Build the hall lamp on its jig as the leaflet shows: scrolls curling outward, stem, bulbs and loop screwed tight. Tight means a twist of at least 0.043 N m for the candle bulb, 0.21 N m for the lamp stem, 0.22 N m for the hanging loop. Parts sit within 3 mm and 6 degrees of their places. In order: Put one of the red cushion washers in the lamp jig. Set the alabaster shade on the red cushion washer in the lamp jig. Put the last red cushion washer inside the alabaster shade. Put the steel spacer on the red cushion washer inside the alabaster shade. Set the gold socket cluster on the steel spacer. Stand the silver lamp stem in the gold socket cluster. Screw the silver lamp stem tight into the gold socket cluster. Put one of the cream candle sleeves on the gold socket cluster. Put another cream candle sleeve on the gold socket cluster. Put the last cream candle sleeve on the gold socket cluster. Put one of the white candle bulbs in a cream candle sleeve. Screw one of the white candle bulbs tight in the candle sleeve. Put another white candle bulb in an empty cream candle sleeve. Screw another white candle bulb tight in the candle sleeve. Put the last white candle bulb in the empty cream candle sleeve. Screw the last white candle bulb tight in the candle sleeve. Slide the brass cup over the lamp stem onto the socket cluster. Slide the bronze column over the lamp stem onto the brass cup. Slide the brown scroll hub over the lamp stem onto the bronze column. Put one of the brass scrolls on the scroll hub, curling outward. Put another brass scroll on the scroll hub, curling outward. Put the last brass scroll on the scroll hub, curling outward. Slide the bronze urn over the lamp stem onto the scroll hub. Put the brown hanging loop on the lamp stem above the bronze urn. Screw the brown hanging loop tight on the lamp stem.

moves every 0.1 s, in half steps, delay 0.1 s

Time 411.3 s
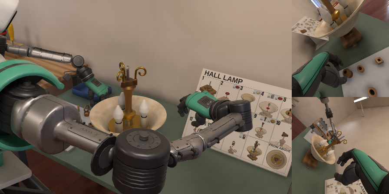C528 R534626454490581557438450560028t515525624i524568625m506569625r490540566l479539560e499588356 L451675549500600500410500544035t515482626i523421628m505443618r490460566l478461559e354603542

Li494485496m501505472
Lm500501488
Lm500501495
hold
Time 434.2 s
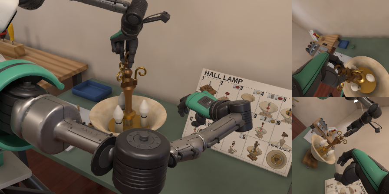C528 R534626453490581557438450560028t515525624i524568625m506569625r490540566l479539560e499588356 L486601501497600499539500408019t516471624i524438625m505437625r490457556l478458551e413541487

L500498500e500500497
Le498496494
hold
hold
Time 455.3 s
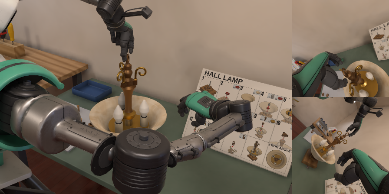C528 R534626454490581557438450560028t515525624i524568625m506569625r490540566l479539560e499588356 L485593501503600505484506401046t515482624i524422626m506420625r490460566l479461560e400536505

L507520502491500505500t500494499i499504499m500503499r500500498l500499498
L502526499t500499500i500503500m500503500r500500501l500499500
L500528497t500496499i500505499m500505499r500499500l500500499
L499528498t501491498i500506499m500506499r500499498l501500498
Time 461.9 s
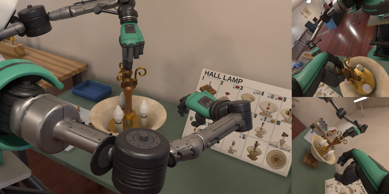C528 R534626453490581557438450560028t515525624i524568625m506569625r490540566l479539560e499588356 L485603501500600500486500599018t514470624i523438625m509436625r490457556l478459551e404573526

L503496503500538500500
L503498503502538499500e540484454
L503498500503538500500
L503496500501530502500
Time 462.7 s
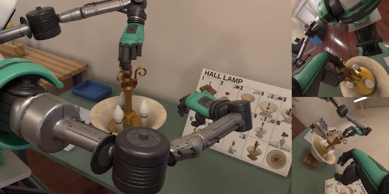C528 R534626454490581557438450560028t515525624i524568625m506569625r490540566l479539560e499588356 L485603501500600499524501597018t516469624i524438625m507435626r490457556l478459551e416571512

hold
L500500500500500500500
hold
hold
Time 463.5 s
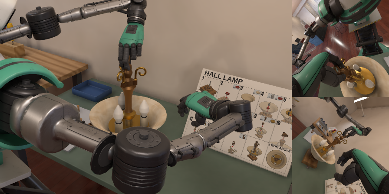C528 R534626453490581557438450560028t515525624i524568625m506569625r490540566l479539560e499588356 L485603501501600499524501597018t515469624i524438625m507435625r490457556l478459551e416571512

hold
hold
L501498502501498502500t501478493i498512496m498512496
L503496500503496500500t500498500i500501500m500501500
L503496500503492500500t500501500i500499500m500499500
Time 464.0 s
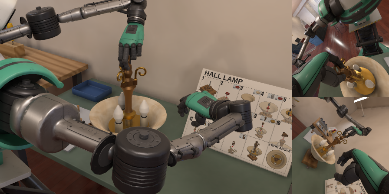C528 R534626453490581557438450560028t515525624i524568625m506569625r490540566l479539560e499588356 L485603501500600499524501597018t515470624i524438625m508435625r490457556l478459551e416571512

L501498502501490502500t500501500i500499500m500499500e491490508
L501500502500484500500t500501499i499499499m500499499
L500500500500470500500t500502499i499498499m500498499
L500500500500438500500t500506499i499494499m500494499r500501502l500501502
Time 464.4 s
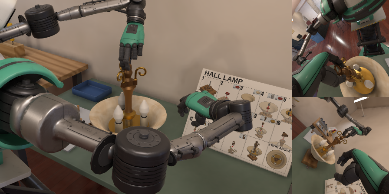C528 R534626453490581557438450560028t515525624i524568625m506569625r490540566l479539560e499587356 L486603501500600500516500599023t515472624i525435626m508433626r490457556l478459551e414570515

L500498500500408500500t500505500i499494500m499495500r500502506l501502505
L497498500499392498500m499499500r500501504l500501504e396488582
L496498498499388498500t500501501i500499500r501503504l501502503
L496498498499390498500i500501500m499502500r500502504l500501504
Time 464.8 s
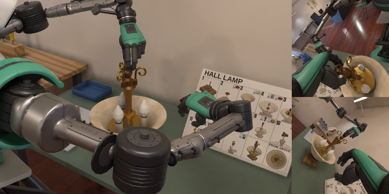C528 R534626454490581557438450560028t515525624i524568625m506569625r490540566l479539560e499588356 L486603501499600501458499591034t515477624i524429625m507428625r490459560l478460555e398570530

L499496496500394497500e431442517
L499498496500396497500r500500502l500499503
L497498497499398498500r500499502l501500502
L497498500499398498500l501500501e489414460
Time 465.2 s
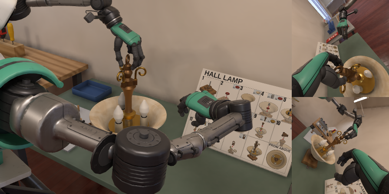C528 R534626453490581557438450560028t515525624i524568625m506569625r490540566l479539560e499587356 L486603501499600501406499534032t515477624i524430625m506430625r490461564l478461558e383558534

L499498498502400499500
L500498497502398499500
L502498499502392499500e548438423
L503498500503388500500
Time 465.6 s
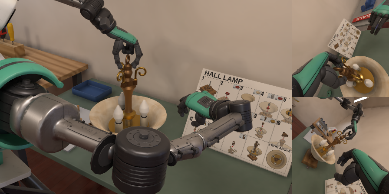C528 R534626454490581557438450560028t515525624i524568625m506569625r490540566l479539560e499588356 L485603501500600499408499461032t515477624i524430625m506430625r490460565l479461560e384542525

L503498500503388500500e572470411
L502498499501400502500
L500498497501422502500e558512451
L499500498501450502500
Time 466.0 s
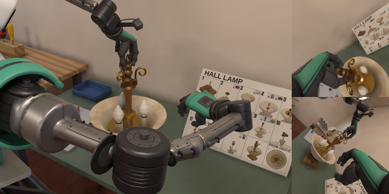C528 R534626453490581557438450560028t515525624i524568625m506569625r490540566l479539560e499588356 L486602501501600499463500407032t515477624i524430625m506430625r490460566l479461560e397535508

L499500498501478502500e522514492
hold
hold
L498500501
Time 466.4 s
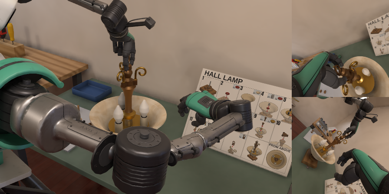C528 R534626454490581557438450560028t515525624i524568625m506569625r490540566l479539560e499587356 L486602501500600500485500401032t515477624i524430625m506430625r490460566l479461560e403538505

Lt500495500i500505500m500505500
hold
Lt500495500i500505500m500505500
Lt500495500i500505500m500505500
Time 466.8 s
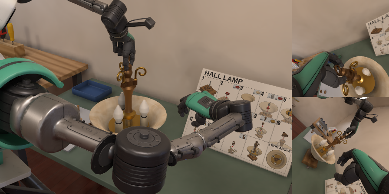C528 R534626453490581557438450560028t515525624i524568625m506569625r490540566l479539560e499587356 L486602501500600500484500401026t515474625i524433625m506433625r490460566l479461560e403538505

Lt500495500i500505500m500505500
Lt500493498i499503499m500503499
Lt502478492i498510496m500510495r500499498l500499498
Lt504465484i497517493m499516491r500500497l501500497
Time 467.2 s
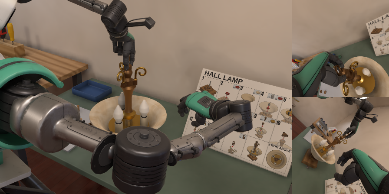C528 R534626454490581557438450560028t515525624i524568625m506569625r490540566l479539560e499587356 L486602501500600500484500401021t515472625i524436626m506436626r490460566l479461560e402538505

L500500500500502500500t504462482i497519493m499518491l501500497
L500500500500504500500t504462482i497520493m499519491r500500497l501500497
L498500501500510500500r500500497
L498500501500516500500l500500498
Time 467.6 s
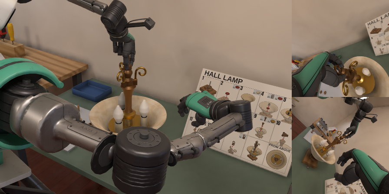C528 R534626453490581557438450560028t515525624i524568625m506569625r490540566l479539560e499587356 L486603501500600500483500402018t515469624i523436625m506436625r490460562l479461556e402538505

L500500500500522500500i498520492r500500497l500500498
L501500502500530500500
L498500501500536500500r500499497l500499498
L498500501500538500500
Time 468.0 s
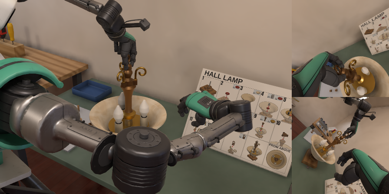C528 R534626453490581557438450560028t515525624i524568625m506569625r490540566l479539560e499587356 L486603501500600500467500406018t516470624i524437625m506437625r490460559l479461554e399538509

L501500502498538501500e472500525
L500498500497538500500i496518493r499499499l500499499
L498498501499538498500
L498500501500538500500
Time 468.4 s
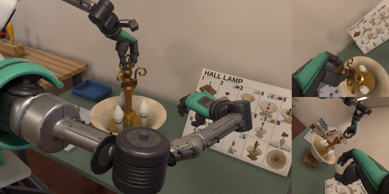C528 R534626453490581557438450560028t515525624i524568625m506569625r490540566l479539560e499588356 L486603501500600500442500419017t516470624i525437625m506437625r490459557l479459552e394538514

L498498501500538500500r500498499l500499499
L498498501500538500500
L500498503500538500500e478510523
L500498503500538500500
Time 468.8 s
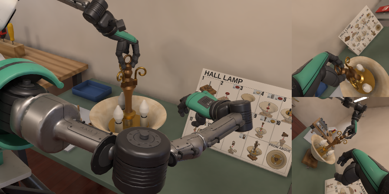C528 R534626453490581557438450560028t515525624i524568625m506569625r490540566l479539560e499588356 L486603501500600500421500438018t516470624i524437625m506437625r490457556l478458551e389541521

L498498501499538498500
L498498501499538498500
L498500501498538501500
L498500501498538501500
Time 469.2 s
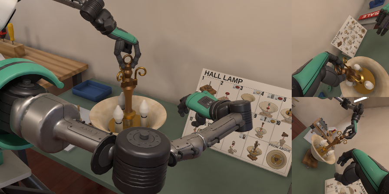C528 R534626453490581557438450560028t515525624i524568625m506569625r490540566l479539560e499588356 L486603501500600500407501463018t516470624i524437625m506437625r490457556l478458551e384544526

L500500503500538500500
L500500503500538500500e491522518
L500500503500538500500
L500500503498538501500
